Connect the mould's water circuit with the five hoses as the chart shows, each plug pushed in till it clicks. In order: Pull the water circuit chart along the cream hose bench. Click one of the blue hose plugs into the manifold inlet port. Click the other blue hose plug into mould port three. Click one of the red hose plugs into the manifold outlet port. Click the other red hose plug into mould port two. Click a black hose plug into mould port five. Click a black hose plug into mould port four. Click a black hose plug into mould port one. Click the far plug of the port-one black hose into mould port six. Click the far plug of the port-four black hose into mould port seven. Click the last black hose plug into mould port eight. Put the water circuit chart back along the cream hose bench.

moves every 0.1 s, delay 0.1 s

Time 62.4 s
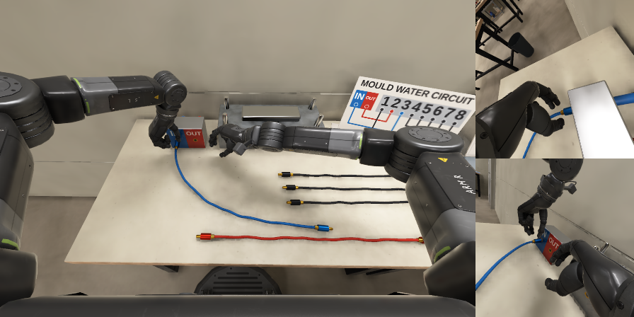C553 R476625354455589505440466572033t514523625i524571625m506572625r490540566l479539560e584573304 L435627363526596509592473529027t515474625i524433626m507433625r490460566l479461559e403548306 E500552

L502514492
L501512495500499500500
L500510497
L500509499
L501506499
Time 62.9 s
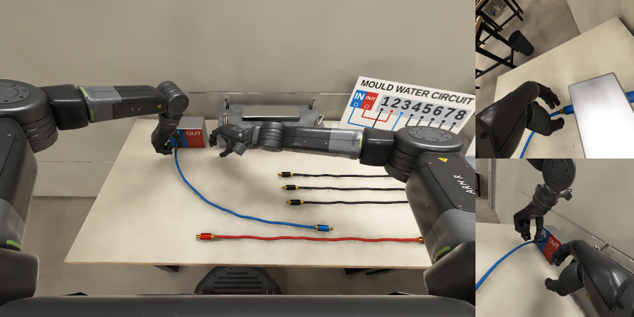C553 R476625354455589505440466572033t514523625i524571625m506572625r490540566l479539560e584573304 L435634361525596509591473530026t516474625i523433626m507433625r490460566l479461559e402551306 E500552

hold
hold
L500498499
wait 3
Lt499498500i500502500m500501500
Lt499494500i500506500m500505500
Lt500494500
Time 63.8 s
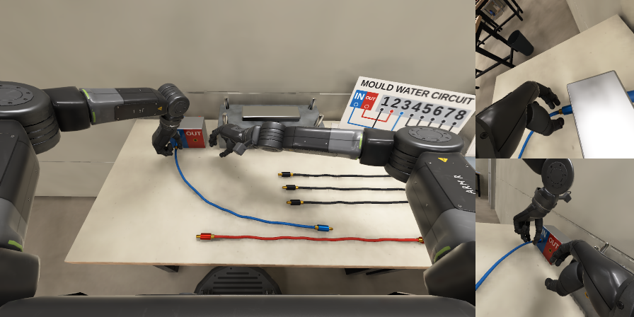C553 R476625354455589505440466572033t514523625i524571625m506572625r490540566l479539560e584573304 L435635361526596509591473530025t515473625i524433626m507433625r490460566l479461559e403552306 E500552

Lt500494500i500506500m500505500
Lt500494500i500506500m500505500
Lt500494500i500506500m500505500
Lt500494500i500507500m500506500
Lt500499499m500506499
